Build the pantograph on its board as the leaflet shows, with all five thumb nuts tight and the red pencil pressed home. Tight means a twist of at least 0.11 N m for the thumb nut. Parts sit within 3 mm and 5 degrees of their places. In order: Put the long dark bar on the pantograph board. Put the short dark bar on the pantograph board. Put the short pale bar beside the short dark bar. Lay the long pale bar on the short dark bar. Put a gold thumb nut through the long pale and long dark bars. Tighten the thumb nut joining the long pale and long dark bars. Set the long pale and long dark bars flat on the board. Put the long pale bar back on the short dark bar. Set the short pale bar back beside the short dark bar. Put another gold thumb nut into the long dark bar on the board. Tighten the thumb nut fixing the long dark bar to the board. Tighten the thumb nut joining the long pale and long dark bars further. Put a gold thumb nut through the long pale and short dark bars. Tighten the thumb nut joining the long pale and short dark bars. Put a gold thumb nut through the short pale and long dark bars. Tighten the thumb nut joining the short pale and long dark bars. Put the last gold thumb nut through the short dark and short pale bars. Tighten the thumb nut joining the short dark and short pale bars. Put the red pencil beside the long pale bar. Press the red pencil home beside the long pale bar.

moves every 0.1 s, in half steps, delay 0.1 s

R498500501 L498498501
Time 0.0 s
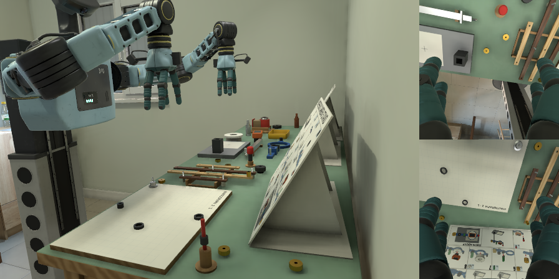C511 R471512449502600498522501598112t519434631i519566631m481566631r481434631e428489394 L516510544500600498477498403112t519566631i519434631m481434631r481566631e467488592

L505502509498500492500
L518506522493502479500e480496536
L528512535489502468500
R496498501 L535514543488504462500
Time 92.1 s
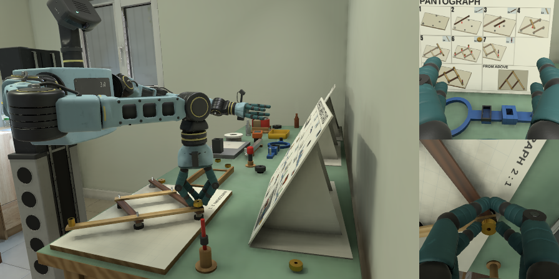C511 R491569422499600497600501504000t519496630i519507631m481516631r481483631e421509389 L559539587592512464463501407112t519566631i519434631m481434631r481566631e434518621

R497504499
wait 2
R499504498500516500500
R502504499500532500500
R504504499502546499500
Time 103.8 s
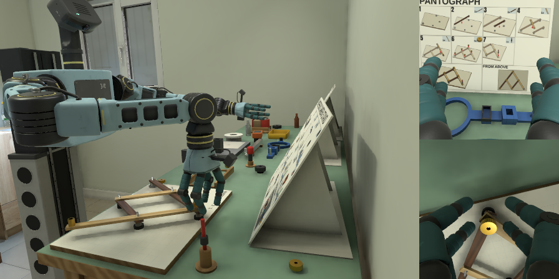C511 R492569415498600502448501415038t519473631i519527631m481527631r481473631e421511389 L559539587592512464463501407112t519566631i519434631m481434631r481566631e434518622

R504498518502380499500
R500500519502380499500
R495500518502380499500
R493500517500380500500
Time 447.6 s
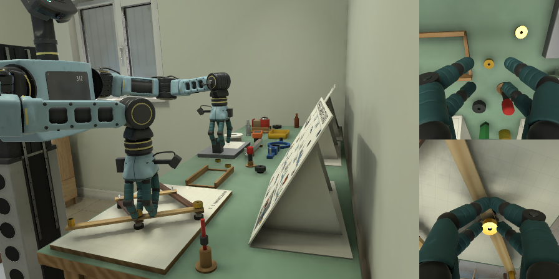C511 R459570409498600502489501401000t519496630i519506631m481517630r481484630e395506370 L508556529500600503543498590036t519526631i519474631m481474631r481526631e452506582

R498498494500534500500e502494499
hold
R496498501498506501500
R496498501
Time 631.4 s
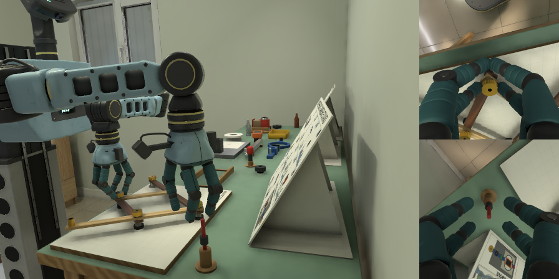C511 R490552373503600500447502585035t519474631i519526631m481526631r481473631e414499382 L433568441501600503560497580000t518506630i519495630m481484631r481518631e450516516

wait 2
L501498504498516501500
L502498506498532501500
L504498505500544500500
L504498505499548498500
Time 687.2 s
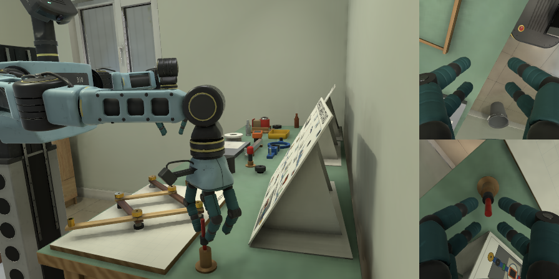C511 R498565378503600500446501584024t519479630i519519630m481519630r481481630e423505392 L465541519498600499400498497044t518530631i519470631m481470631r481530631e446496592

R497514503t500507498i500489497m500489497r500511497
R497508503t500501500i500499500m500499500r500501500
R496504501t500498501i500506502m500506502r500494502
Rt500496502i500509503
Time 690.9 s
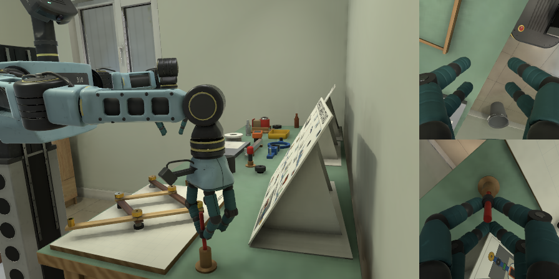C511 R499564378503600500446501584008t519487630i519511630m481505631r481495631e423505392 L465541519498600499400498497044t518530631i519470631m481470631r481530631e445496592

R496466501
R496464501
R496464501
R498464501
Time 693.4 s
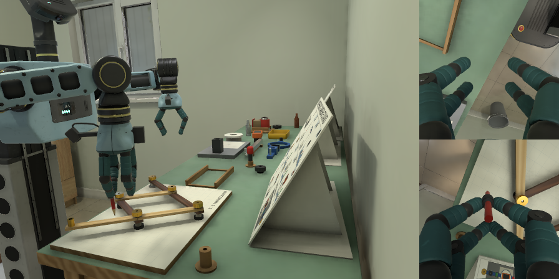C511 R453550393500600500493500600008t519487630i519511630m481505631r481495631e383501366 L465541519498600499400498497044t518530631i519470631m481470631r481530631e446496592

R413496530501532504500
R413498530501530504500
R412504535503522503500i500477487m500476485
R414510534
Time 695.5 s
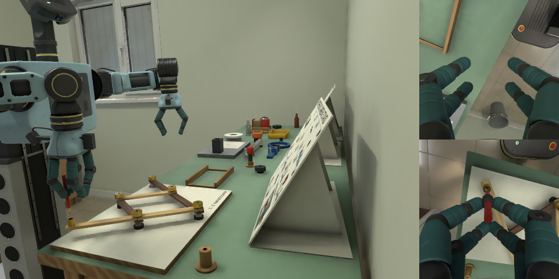C511 R427553402498600502514499599008t519487630i519511630m481505631r481495631e361498365 L465541519498600499400498497044t518530631i519470631m481470631r481530631e446496592

R498512501
R498510501
R499506503
hold
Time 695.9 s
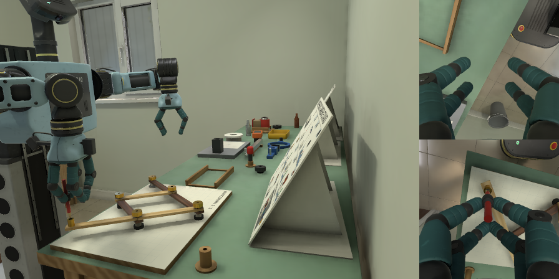C511 R427556402498600502514499599008t519487630i519511630m481505631r481495631e361498365 L465541519498600499400498497044t518530631i519470631m481470631r481530631e446496592

hold
hold
R500504500
R500508500
R500510500
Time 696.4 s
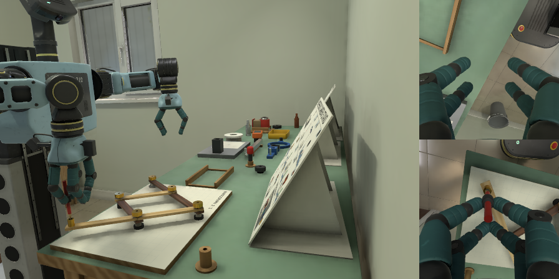C511 R427557402498600502514499599008t519487630i519511630m481505631r481495631e361498365 L465541519498600499400498497044t518530631i519470631m481470631r481530631e446496592

R498510501
R498510501
R498512501
R498512501
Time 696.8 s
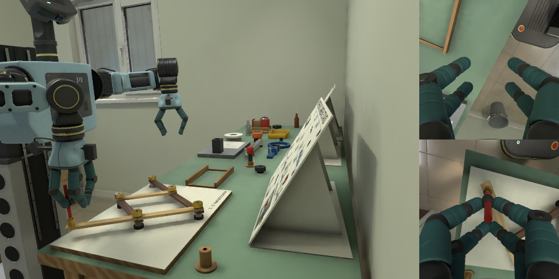C511 R427558402498600502514499599008t519487630i519511630m481505631r481495631e361498365 L465541519498600499400498497044t518530631i519470631m481470631r481530631e446496592

R499510503
R499506503
hold
R498500501
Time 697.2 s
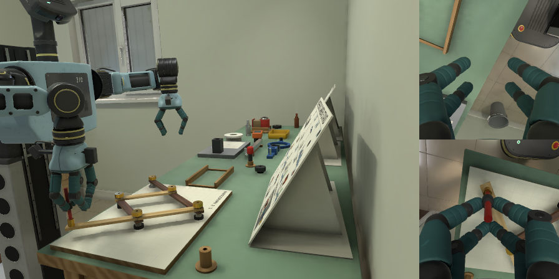C511 R427560402498600502514499599008t519487630i519511630m481505631r481495631e361499365 L465541519498600499400498497044t518530631i519470631m481470631r481530631e446496592

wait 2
R498504501
R498508501
R498512501
R498512501
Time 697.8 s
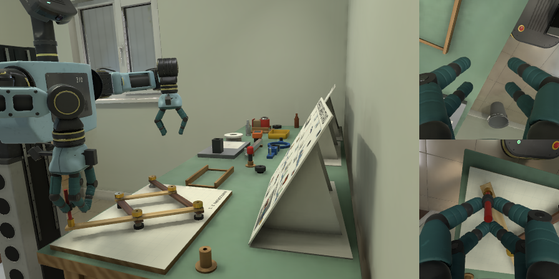C511 R427561402498600502514499599008t519487630i519511630m481505631r481495631e361499365 L465541519498600499400498497044t518530631i519470631m481470631r481530631e446496592

R498510501
R498510501
Rt500513495i500476486
hold
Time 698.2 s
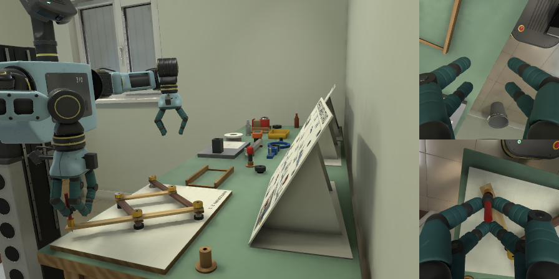C511 R427563402498600502514499599008t519487630i519511630m481505631r481495631e361499365 L465541519498600499400498497044t518530631i519470631m481470631r481530631e446496592

hold
hold
R499502503
R499504503
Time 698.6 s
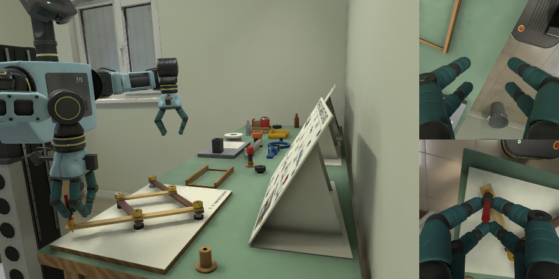C511 R427564402498600502514499599008t519486630i519510629m481505631r481495631e361499365 L465541519498600499400498497044t518530631i519470631m481470631r481530631e446496592

R499506503
R498506501
hold
hold
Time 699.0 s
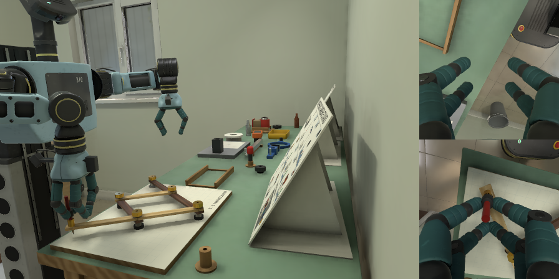C511 R427565402498600502514499599008t519486630i519510629m481505631r481495631e361499365 L465541519498600499400498497044t518530631i519470631m481470631r481530631e446496592

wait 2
R499500503
hold
R499502503
R499502503
hold
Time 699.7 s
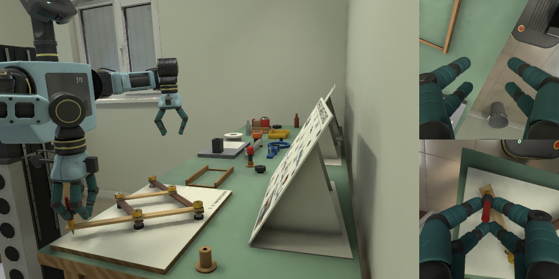C511 R427565402498600502514499599008t519486630i519510629m481505631r481495631e361499365 L465541519498600499400498497044t518530631i519470631m481470631r481530631e446496592

hold
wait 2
R498502501
hold
hold
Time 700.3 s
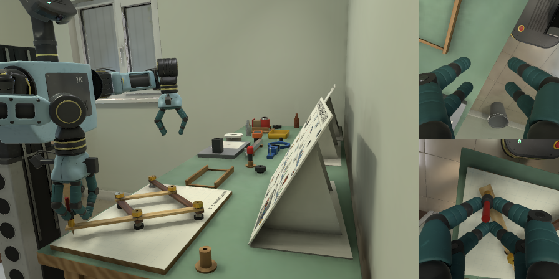C511 R427566402498600502514499599008t519486630i519510629m481505631r481495631e362499365 L465541519498600499400498497044t518530631i519470631m481470631r481530631e446496592

R498500501
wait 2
R498500501498500501500
R499500503494500502500
R499502503492500502500t500514494i500477487
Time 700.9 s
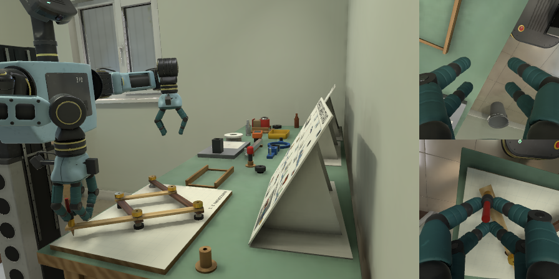C511 R427566402498600501514499599008t519486630i519510629m481505631r481495631e362499365 L465541519498600499400498497044t518530631i519470631m481470631r481530631e446496592

R499502503492500502500
hold
hold
hold
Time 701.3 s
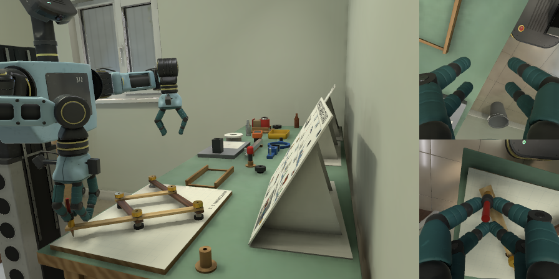C511 R427566402497600497514503599008t518486630i519510629m481505631r481495631e364500365 L465541519498600499400498497044t518530631i519470631m481470631r481530631e446496592

hold
hold
R498502501
hold
R498502501
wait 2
R498502501t500520491i500470481m500468478r500532477
Rt500521490i500468479m500467476r500534475
R500504500t500522489i500468478m500467475r500534474
hold
R500506500
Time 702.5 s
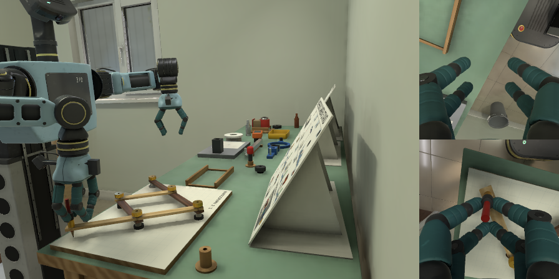C511 R427567402496600497514503599007t518486630i519510629m481505631r481496631e364500365 L465541519498600499400498497044t518530631i519470631m481470631r481530631e446496592

hold
R498504501
hold
hold
R498506501
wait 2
R496508501
hold
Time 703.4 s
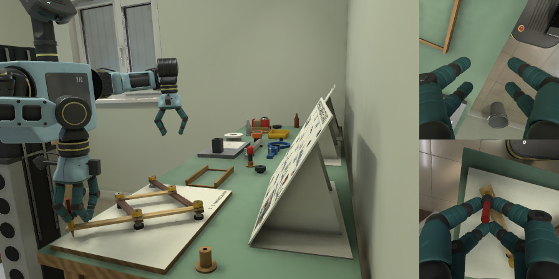C511 R428567402496600497514503599007t518486630i519510629m481505631r481496631e364501365 L465541519498600498400498497044t518530631i519470631m481470631r481530631e446496592

hold
hold
R498504501
R498502501
R498500501
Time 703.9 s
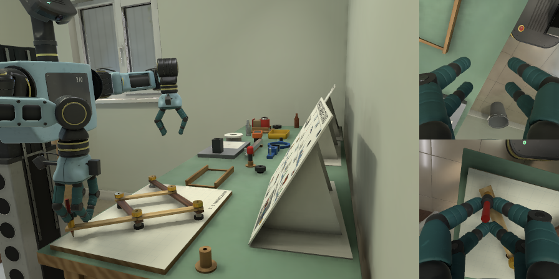C511 R427567402496600497514503599007t518486630i519510629m481505631r481496631e364501365 L465541519498600498400498497044t518530631i519470631m481470631r481530631e446496592

R498498501
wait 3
R498498501
R498496501
hold
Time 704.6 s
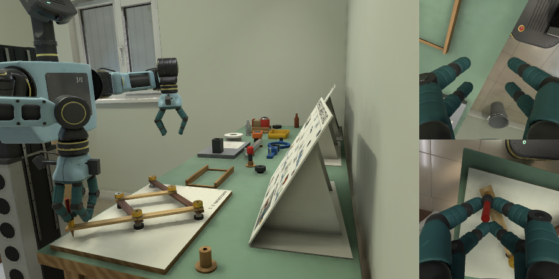C511 R427567402496600497514503599007t518486630i519510629m481505631r481496631e364500365 L465541519498600499400498497044t518530631i519470631m481470631r481530631e446496592

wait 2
R498498501
R498496501
R499494503
hold
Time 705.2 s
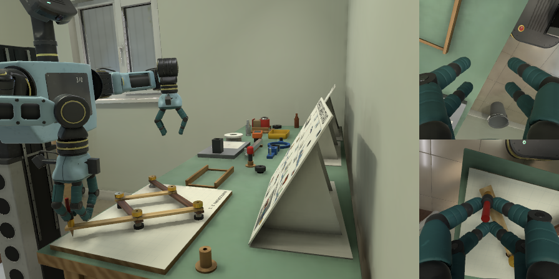C511 R427566402497600497514503599007t518486630i519510629m481505631r481496631e363500365 L465541519498600499400498497044t518530631i519470631m481470631r481530631e446496592

hold
hold
R498496501
hold
R498494501
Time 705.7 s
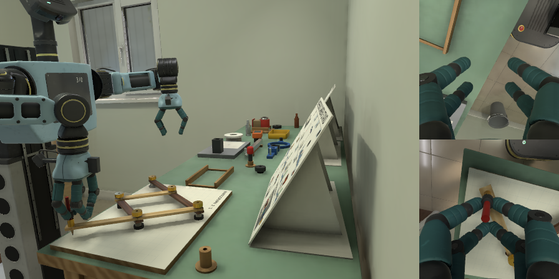C511 R427565402497600497514503599007t518486630i519510629m481505631r481496631e364500365 L465541519498600499400498497044t518530631i519470631m481470631r481530631e446496592

hold
hold
hold
R498502501t500523487i500466476m500465472r500536471
R499504503t500525486i500465474m500463470r500538469
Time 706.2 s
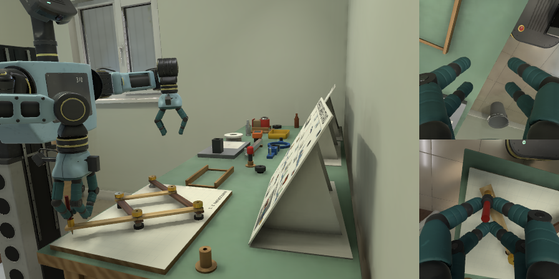C511 R427565402497600497514503599007t518486630i519510629m481505631r481496631e363500365 L465541519498600499400498497044t518530631i519470631m481470631r481530631e446496592

R499508503m500463469
R499508503
R498508501
R498506501
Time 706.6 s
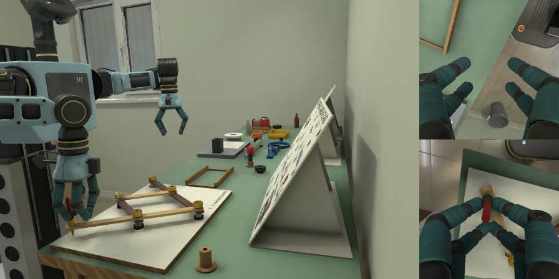C511 R427566402497600497514503599007t518487630i519510629m481505630r481496631e364500365 L465541519498600499400498497044t518530631i519470631m481470631r481530631e446496592

R497506499
R497506499
R498508501
R498508501
hold
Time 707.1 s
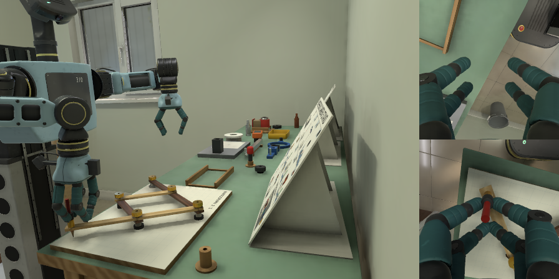C511 R427567402497600497514503599007t518487629i519510629m481505630r481496631e364500365 L465541519498600498400498497044t518530631i519470631m481470631r481530631e446496592

R500508500
hold
hold
R498508501
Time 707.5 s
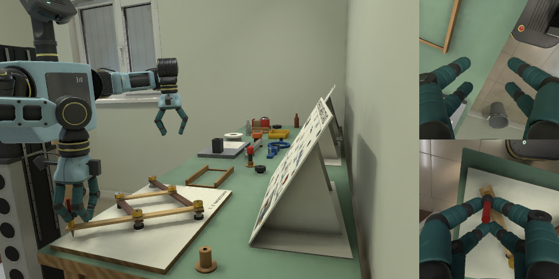C511 R428567402496600497514503599007t518487629i519510629m481505630r481496631e364501365 L465541519498600498400498497044t518530631i519470631m481470631r481530631e446496592

hold
hold
hold
R498510501
hold
R497510499
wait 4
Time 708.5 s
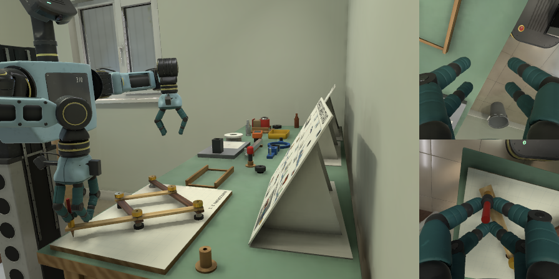C511 R428567402496600497514503599007t518487629i519510629m481505630r481496631e364501365 L465541520498600498400498497044t518530631i519470631m481470631r481530631e446496592

R498512501
hold
R498514501
hold
hold
R497512499
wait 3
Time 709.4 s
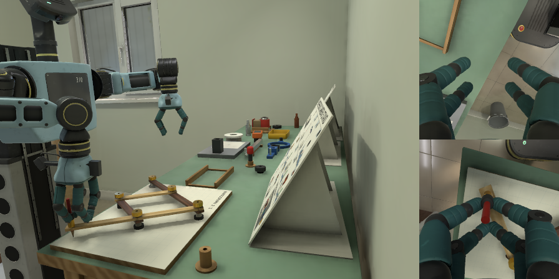C511 R428567402496600497514503599007t518487629i519510629m481505630r481496631e365501365 L465541520498600498400498497044t518530631i519470631m481470631r481530631e446496592

R496512499
R496514501
hold
hold
hold
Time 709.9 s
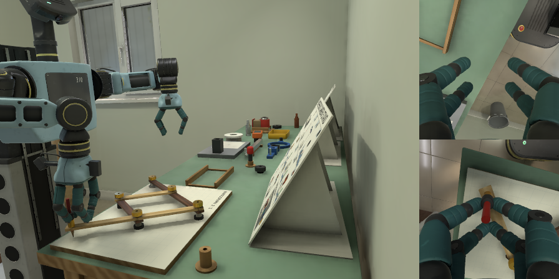C511 R428567402496600497514503599007t518487629i519510629m481505630r481496631e365501365 L465541520498600498400498497044t518530631i519470631m481470631r481530631e446496592

R497514499
hold
R493510498t500519489i500470478m500464470
Rt501515491i500473480
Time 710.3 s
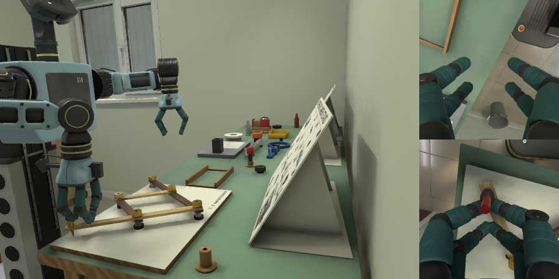C511 R429569402496600497514503599000t518495626i519503626m481504630r481497630e365501365 L466542520498600498400497497044t518530631i519470631m481470631r481530631e446496592

R487502500
Rt501494506i500510505m500500501r500499501
hold
Rt500496504
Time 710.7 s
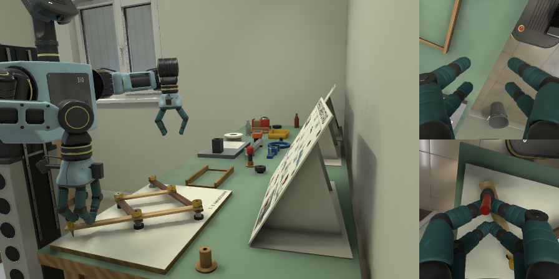C511 R429569402497600497514503599000t518495627i519504627m481504630r481496631e365501365 L466542520498600498400498497044t518530631i519470631m481470631r481530631e445496592

R490504501t500504498i500492497m500488494r500513493
Rt500515491i500472484m500473482r500528482
Rt500508497i500485494m500486493r500515493
Rt500499501i500501500m500502501r500498501
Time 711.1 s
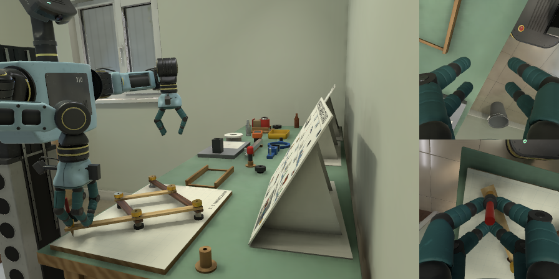C511 R427569402497600497514503599005t518491630i519512631m481505631r481496631e364501365 L465541519498600499400498497044t518530631i519470631m481470631r481530631e446496592

Rt500496502i500504501m500504501r500496501
Rt500495500i500506500m500506500r500495500
Rt500489500i500511500m500514500r500486500
Ri500512500m500516500r500486500
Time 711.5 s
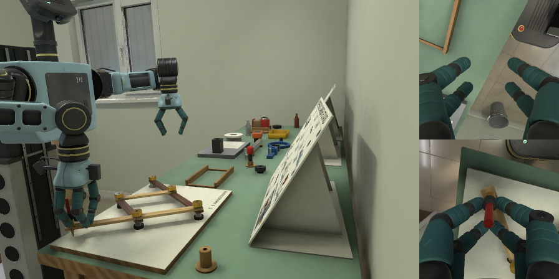C511 R427569402497600497514503599012t518487631i519515631m481508632r481492632e364501365 L465541519498600499400498497044t518530631i519470631m481470631r481530631e446496592

Rt501495500i500506500m500515499r500490499
Ri500499500m500511499
hold
Rm500502500
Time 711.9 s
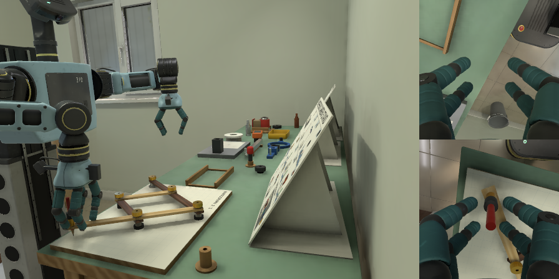C511 R427569402497600497514503599029t519479631i519524631m481523631r481480631e364501365 L465541519498600499400498497044t518530631i519470631m481470631r481530631e446496592

R498496501m500497501
R498490501m500496501
R498486501m500496501
R498484501
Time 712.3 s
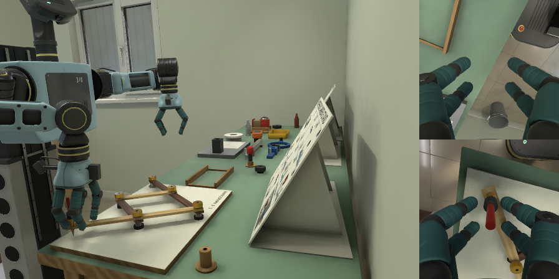C511 R427569402497600497514503599027t519479631i519522631m481524631r481479631e364501365 L465541519498600499400498497044t518530631i519470631m481470631r481530631e446496592

R498486501
hold
hold
hold
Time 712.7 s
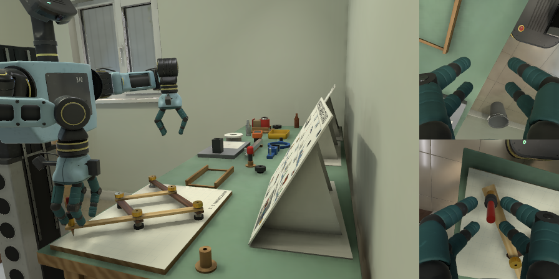C511 R427567402497600497514503599027t519479631i519521631m481521632r481479631e364500365 L465541519498600499400498497044t518530631i519470631m481470631r481530631e446496592

hold
R497500505t500503499i500496499m500495498r500504499
R496500508t500508498i500489497m500488496r500511497
Rt500505500i500495500m500495500r500504500
Rt500503501i500497501m500498501r500503501
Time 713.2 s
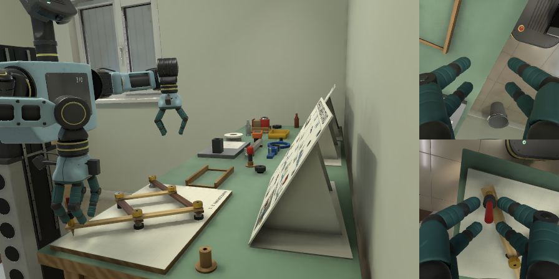C511 R427567403497600497514503599016t519484630i519516630m481515629r481485630e364500365 L465541519498600499400498497044t518530631i519470631m481470631r481530631e446496592

Rt500503501i500498502m500499502r500501502
Rt500504500i500497501m500497501r500503501
Rt500505500i500495500m500495500r500505500
Rt499500500i500500499m500495500r500505500
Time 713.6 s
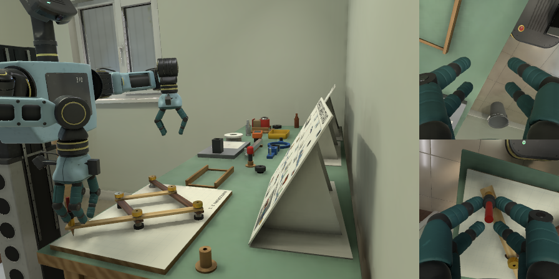C511 R427567403497600497514503599012t519486631i519514632m481513631r481487631e364500365 L465541519498600499400498497044t518530631i519470631m481470631r481530631e446496592

Rm500495500r500505500
Rt500499499i500500499m500495500r500505500
Rm500495500r500505500
Rt500507497i500491497m500493496r500507496
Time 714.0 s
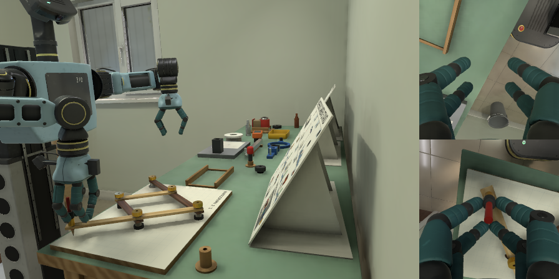C511 R427567403497600497514503599013t518486631i519515631m481507631r481492631e364500365 L465541519498600499400498497044t518530631i519470631m481470631r481530631e446496592

Rt500512496i500484494m500487493r500513493
hold
Rt500509497
Ri500485494
R498498501t500509496i500484493m500487493r500513493
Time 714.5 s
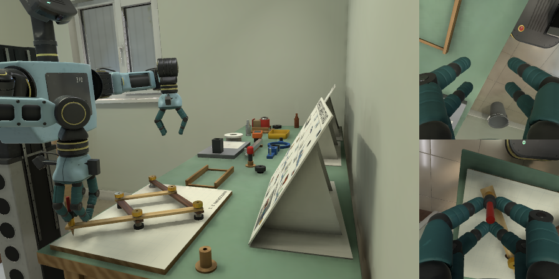C511 R427567403497600497514503599009t518488630i519514631m481505630r481494630e364500365 L465541519498600499400498497044t518530631i519470631m481470631r481530631e446496592

R497496499t500510496
Ri500483493m500486493r500514493
R499496496i500483492m500486492r500514492
Rt500511496i500482492m500485492r500515492
hold
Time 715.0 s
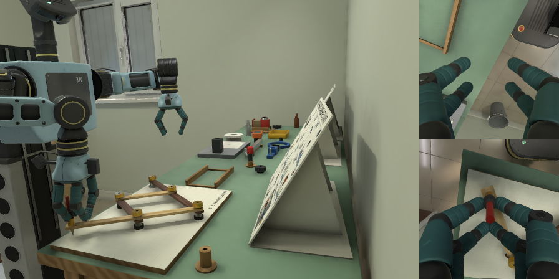C511 R427567403497600497514503599009t518488630i519513631m481505630r481494630e363500365 L465541519498600499400498497044t518530631i519470631m481470631r481530631e446496592

Rt500511495i500481491m500485491
R498498501m500484491r500516491
Rt500512495i500480491
Rm500483491r500517491
